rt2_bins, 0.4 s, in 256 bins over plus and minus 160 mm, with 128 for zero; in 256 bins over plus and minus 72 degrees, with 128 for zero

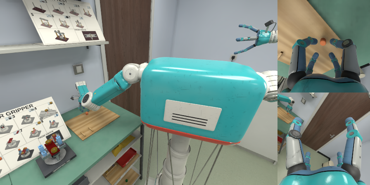R 364 -235 620, 31 94 -14, 94 -33 -8, 126, tips 0 -73 123, 72 0 123, 0 72 123, -72 0 123. L 143 760 64, 0 1 -100, 34 94 1, 47, tips 0 30 123, 30 0 123, 0 -30 123, -30 0 123. Base. Camera -559 65 668, 85 28 -45, 31 -95 1

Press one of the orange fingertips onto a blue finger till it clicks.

0 128 128 128 128 128 128 0 128 128 128 128 128 128 128 128 128 128 128 128 128 128 123 128 128 128 165 128 127 128 126 128 128 128 130 128 130 128 128 128 128 128
